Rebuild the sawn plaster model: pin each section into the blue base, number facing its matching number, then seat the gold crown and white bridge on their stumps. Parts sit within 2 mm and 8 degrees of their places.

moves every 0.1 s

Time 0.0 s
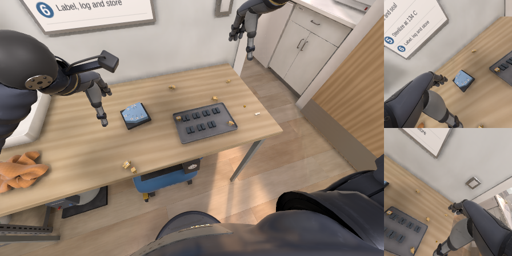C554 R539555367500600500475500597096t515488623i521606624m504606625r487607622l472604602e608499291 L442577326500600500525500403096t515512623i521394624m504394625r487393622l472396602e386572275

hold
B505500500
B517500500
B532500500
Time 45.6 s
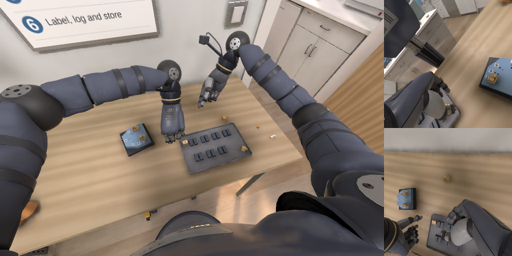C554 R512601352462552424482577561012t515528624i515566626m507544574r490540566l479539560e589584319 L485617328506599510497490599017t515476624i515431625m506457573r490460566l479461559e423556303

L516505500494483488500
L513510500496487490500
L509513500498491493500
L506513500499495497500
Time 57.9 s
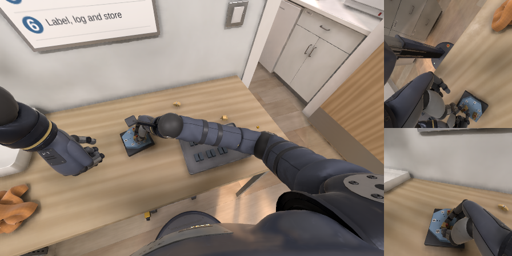C554 R450623330444581482469500595004t514533624i516558625m507545563r490542556l478542551e562607311 L437589298507575566480436575014t515473624i515433626m507457573r490460566l479461560e367538243

hold
hold
hold
R502501500499502500500
R503501500498503499500
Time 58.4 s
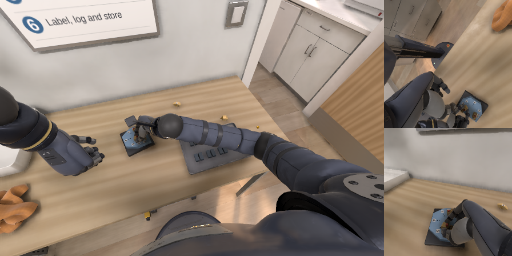C554 R450623330444581482470501595004t514533624i516558625m507545563r490542556l478542551e562608310 L437589298507575566480436575014t515473624i515433626m507457573r490460566l479461560e367538243

R502501500498502499500
R500502501t503511497
R500503500
R500502499
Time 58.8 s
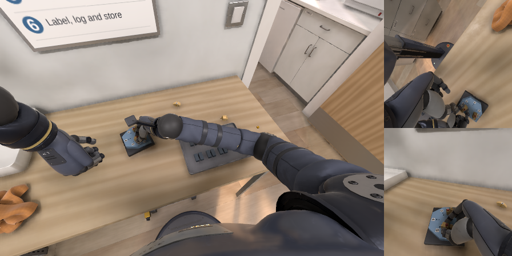C554 R450624330445581481471503596004t516533624i516558625m507545563r490542556l478542551e562608310 L437589298507575566480436575014t515473624i515433626m507457573r490460566l479461560e367538243

hold
R500501500
hold
hold
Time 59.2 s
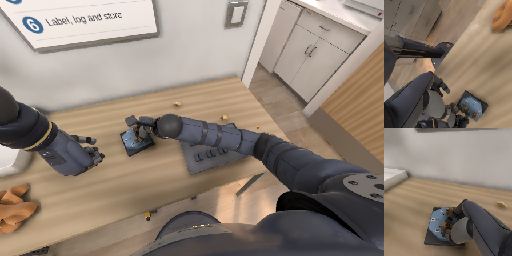C554 R450624330445581481471503596004t516533624i516558625m507545563r490542556l478542551e562608310 L437589298507575566480436575014t515473624i515433626m507457573r490460566l479461560e367538243

R501501499
hold
R501503499
R500504499t500510497
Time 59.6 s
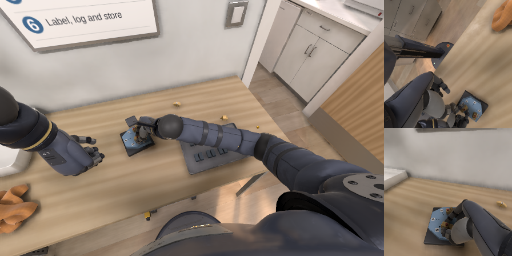C554 R450625330445581481471503596003t516534624i516559625m507545563r490542556l478542551e562608310 L437589298507575566480436575014t515473624i515433626m507457573r490460566l479461560e367538243

R500505499
R500505499
hold
hold
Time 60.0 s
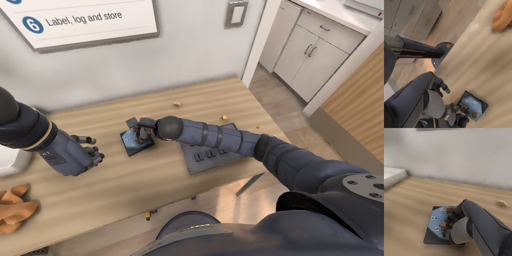C554 R450626330444581481471502596003t515534624i516559625m507545563r490542556l478542551e562609309 L437589298507575566480436575014t515473624i515433626m507457573r490460566l479461560e367538244

Rt501505499i501494499
Rt500499500i500499500
Rt500498500i500501500
Rt500497500i499503500
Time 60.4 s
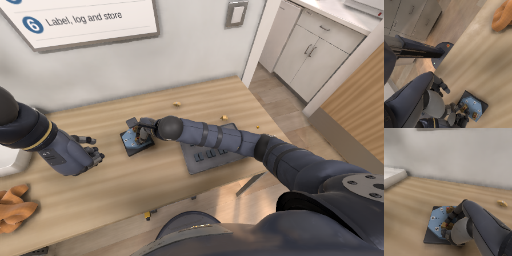C554 R450626330444581481471502596005t515532624i516560626m507545563r490542556l478542551e562609309 L437589298507575566480436575014t515473624i515433626m507457573r490460566l479461560e367538243

Rt500497500i499504500
Rt500497500
Rt500497500i500504500
Ri500504500
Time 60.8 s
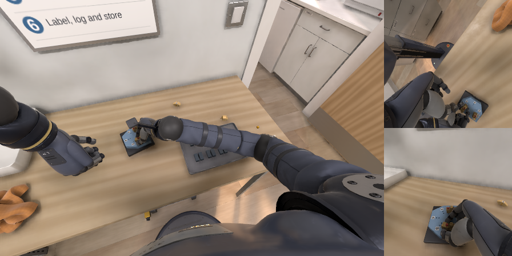C554 R450626330444581481471502596010t515529624i516562625m507545563r490542556l478542551e562609309 L437589298507575566480436575014t515473624i515433626m507457573r490460566l479461560e367538244

Ri499504500
Ri499504500
hold
hold
R500499501t499500500i499504501m499498512r500498510l501497509
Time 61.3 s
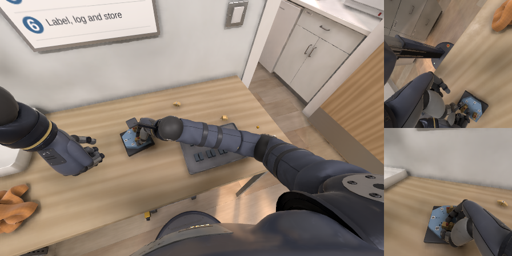C554 R450626329445581481471503596011t515529624i515564624m507545563r490542556l478542551e562609309 L437589298507575566480436575014t515473624i515433626m507457573r490460566l479461560e367538244

R500494501t500505499i500498500m499498511r500498509l501497508
R502488501502499501500t500510498i501492499m500499506r500499505l501499504
R506484500504498502500t501512497i502488497m500500497r500500497l500500498e509494506
R513484499508495503500t500495501i500502501m500501502r500500502l500500502
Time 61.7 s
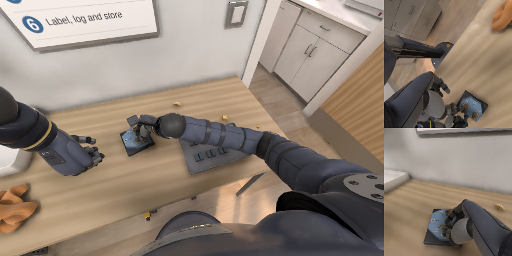C554 R452620330443581484469498595000t516538622i517557623m506543570r490540562l479539556e564607311 L437589298507575566480436575014t515473624i515433626m507457573r490460566l479461560e367538243

R521486498513491505500m500500502r500500502l500500502
R526491497517488508500m500501503r500500502l500500502
R530497497520487510500m500500502r500500501l500500501
R533501497522485510500r500500501
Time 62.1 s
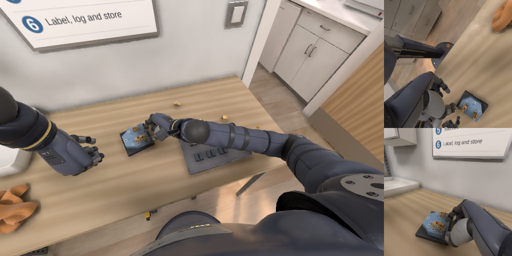C554 R464617329436577495455468583011t515528624i516565626m506543574r490540565l479539559e582605307 L437589298507575566480436575014t515473624i515433626m507457573r490460566l479461560e367538243

R534502496522484510500
R534502496521483509500
R534501498521482507500
R534501499520480505500
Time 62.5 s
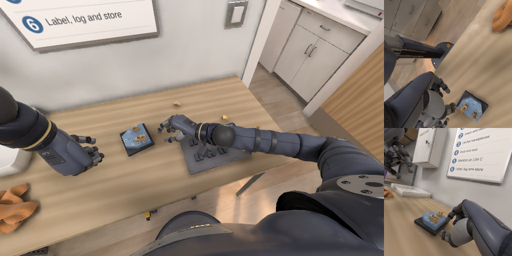C554 R477617328429570501443442558011t515528624i516565626m506543574r490540566l479539560e604597299 L437589298507575566480436575014t515473624i515433626m507457573r490460566l479461560e367538243

R533500500518478503500
R532500500518478501500
R532501500518477500500e515463508
R532501499517476499500e510468507
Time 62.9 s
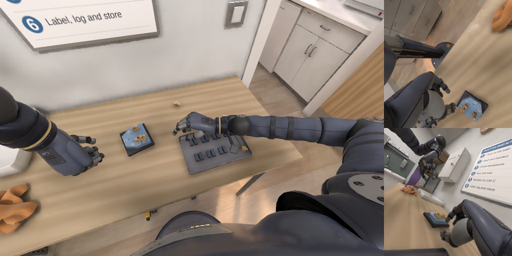C554 R493617327428569496431429512011t515528624i516565626m506543575r490540566l479539560e614580302 L437589298507575566480436575014t515473624i515433626m507457573r490460566l479461560e367538243

R532500499515476497500
R532499500514476495500
R532500500513476493500
R531500501512476490500
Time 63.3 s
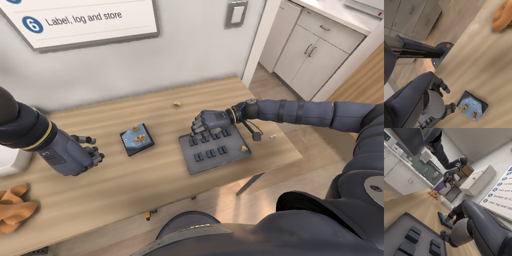C554 R508618326437577487428436471011t515528624i516565626m506543575r490540566l479539560e617568304 L437589298507575566480436575014t515473624i515433626m507457573r490460566l479461560e367538243

R530499501511475488500
R530498500510475487500
R529498501509476487500
R528498501508476485500
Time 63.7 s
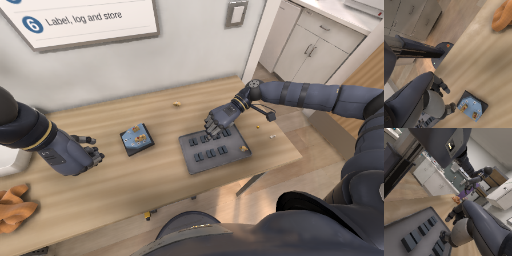C554 R523618326459589480436456437011t515528624i516565626m506543575r490540566l479539560e615561308 L437589298507575566480436575014t515473624i515433626m507457573r490460566l479461560e367538243

R528498500506477483500
R528498500505478481500
R527499499503479479500
R526500499502480478500
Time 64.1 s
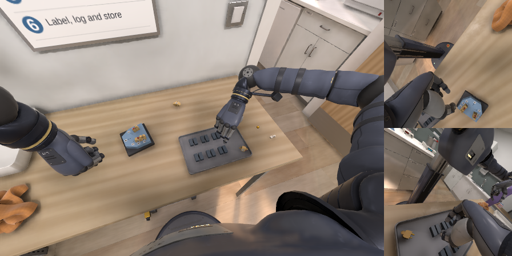C554 R535618325488597478448475418011t515528624i516565626m506543575r490540566l479539560e610556313 L437589298507575566480436575014t515473624i515433626m507457573r490460566l479461560e367538243

R526501500502481478500
R524504499502483480500
R521508498501486483500
R516511498501490487500
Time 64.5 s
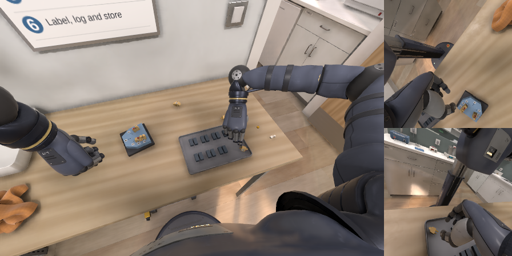C554 R549620324525595482467490406011t515528624i516565626m506543575r490540566l479539560e605554318 L437589298507575566480436575014t515473624i515433626m507457573r490460566l479461560e367538243

R510514498501494492500
R506514497500496496500
R503510498
R501506499
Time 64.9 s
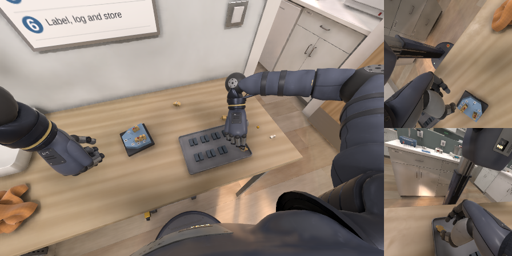C554 R552625323531594483471492404011t515528624i516565626m506543575r490540566l479539560e603556319 L437589298507575566480436575014t515473624i515433626m507457573r490460566l479461560e367538243

hold
hold
hold
R500504499e499498501
R502508499
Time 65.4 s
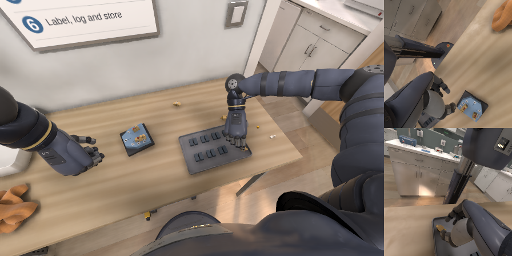C554 R552626323531594483471492404011t515528624i516565626m506543575r490540566l479539560e602555320 L437589298507575566480436575014t515473624i515433626m507457573r490460566l479461560e367538243

R504512498499500501500
R505514497
R504512498
R502507499
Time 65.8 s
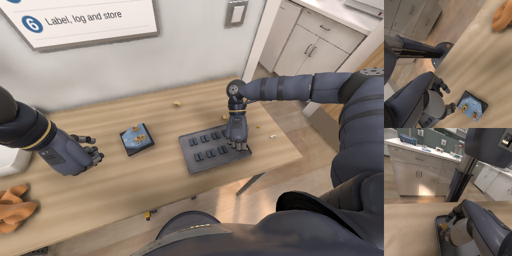C554 R553631322530594482471491405011t515528624i516565626m506543575r490540566l479539560e603557319 L437589298507575566480436575014t515473624i515433626m507457573r490460566l479461560e367538243

R500503499
hold
hold
hold
R501502499t499505500i500495500
